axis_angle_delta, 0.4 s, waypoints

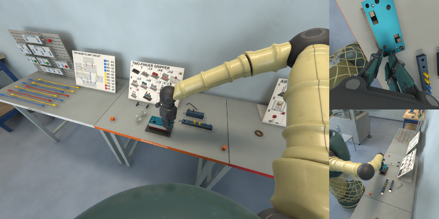R 595 -78 98, 0 0 -100, 49 -87 0, 16. Base. Head -6 45. Camera 131 -9 705, 70 -7 -71, -11 -99 0

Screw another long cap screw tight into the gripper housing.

position: 0.6 -0.6 0.0; rotation: -0.01 0.00 1.00 29.3; gripper: 0.1
base: 0.0 0.0 0.0
